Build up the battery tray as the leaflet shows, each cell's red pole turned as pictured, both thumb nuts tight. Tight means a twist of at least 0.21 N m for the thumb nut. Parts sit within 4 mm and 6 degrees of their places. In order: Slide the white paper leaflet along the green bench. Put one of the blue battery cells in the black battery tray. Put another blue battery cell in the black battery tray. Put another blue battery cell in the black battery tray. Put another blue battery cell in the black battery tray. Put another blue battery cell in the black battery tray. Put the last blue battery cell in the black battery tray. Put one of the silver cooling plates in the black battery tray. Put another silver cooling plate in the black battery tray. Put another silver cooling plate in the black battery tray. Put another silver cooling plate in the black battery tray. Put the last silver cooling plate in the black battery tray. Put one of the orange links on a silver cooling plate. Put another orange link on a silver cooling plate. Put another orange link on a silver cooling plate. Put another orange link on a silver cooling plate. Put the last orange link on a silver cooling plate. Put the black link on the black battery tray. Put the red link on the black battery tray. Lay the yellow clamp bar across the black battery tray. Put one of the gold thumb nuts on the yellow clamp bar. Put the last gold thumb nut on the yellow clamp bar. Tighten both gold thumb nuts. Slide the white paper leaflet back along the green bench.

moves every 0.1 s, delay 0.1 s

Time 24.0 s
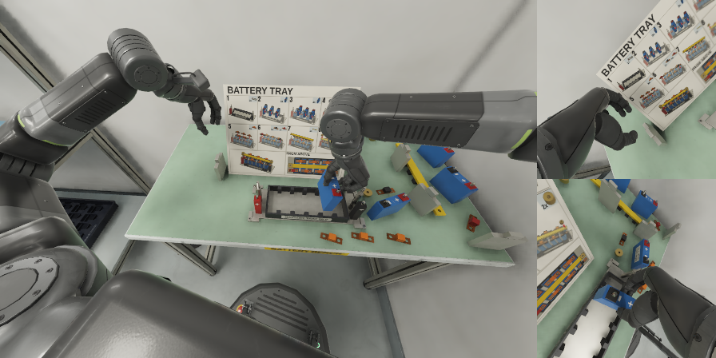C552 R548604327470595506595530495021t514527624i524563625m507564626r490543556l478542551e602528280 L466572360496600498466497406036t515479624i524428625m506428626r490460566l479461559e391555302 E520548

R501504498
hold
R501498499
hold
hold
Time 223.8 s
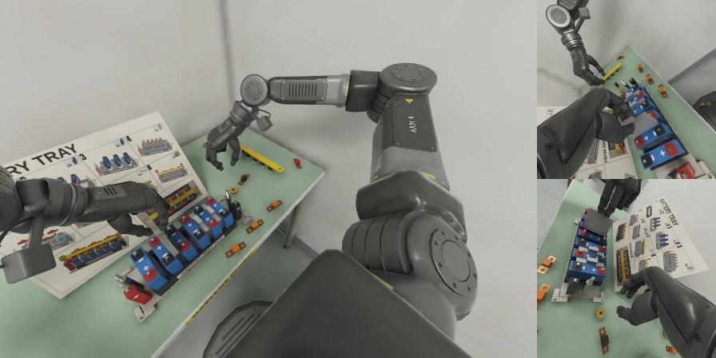C548 R481597348501600496408500460021t515528625i523565626m506565625r490540566l479539559e575535344 L453582292496600501434497425007t515464624i524442625m506442625r490457556l478459551e388566221 E458545

L500504498
L500503498
L500503499
L500503499
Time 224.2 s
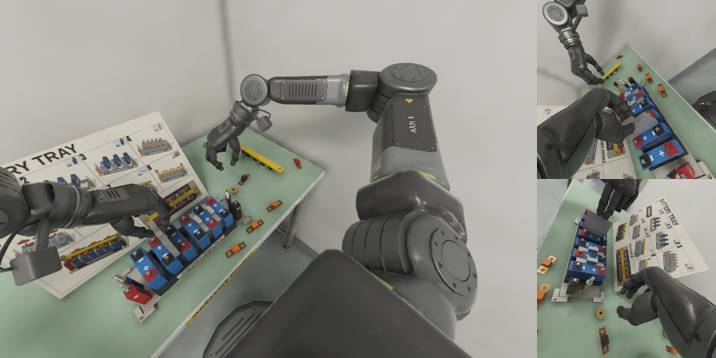C548 R481597348501600496408500460021t515528625i523565626m506565625r490540566l479539559e575535344 L453584292496600500434497425007t515464624i524442625m506442625r490457556l478459551e388568221 E458545

L500502499
L500501499
hold
hold
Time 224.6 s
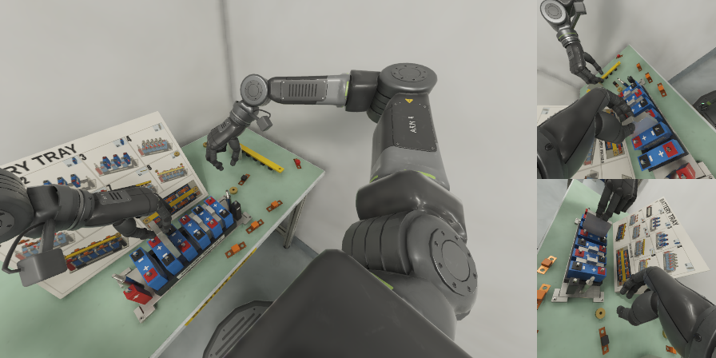C548 R481597348501600496408500460021t515528625i523565626m506565625r490540566l479539559e575535344 L453586292496600501434498425007t515464624i524442625m506442625r490457556l478459551e388568221 E458545

L500498498
hold
L500499499t501481493i498510497m499510495
L498505500498500497500
L497512502496500495500
L497515502495500495500
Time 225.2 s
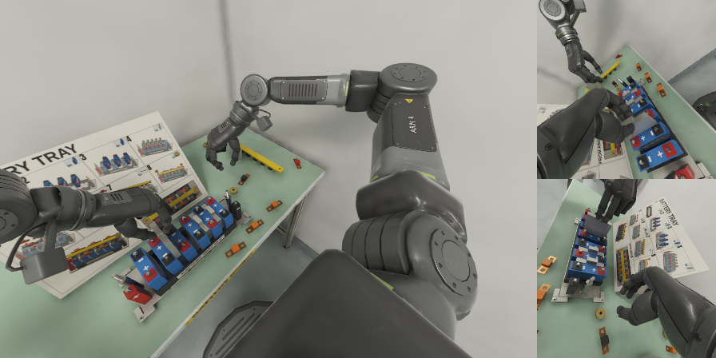C548 R481597348501600496408500460021t515528625i523565626m506565625r490540566l479539559e575535344 L453588293498600498434498425007t515464624i523442626m505442625r490457556l478459551e388569220 E458545

L498515501496500495500
L498513500497500496500
L499510500
L499506500
